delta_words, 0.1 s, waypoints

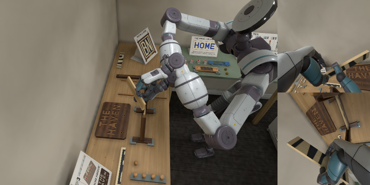R -2 843 788, -89 -24 -39, -22 97 -9, 26, tips 25 26 134, 25 90 135, 9 56 78. L 47 781 752, -24 97 -10, 88 26 39, 30, tips 21 -33 153, 30 -83 154, 6 -84 154. Base. Camera 1994, 2 72 69, 100 -2 0

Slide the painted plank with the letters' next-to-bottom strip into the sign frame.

R right 4 down 10 near 4 tipaway 0 close 15t501519494i503480493m500500500 L down 7 away 6 ccw 1 open 1t500500500i500500500 B500500500
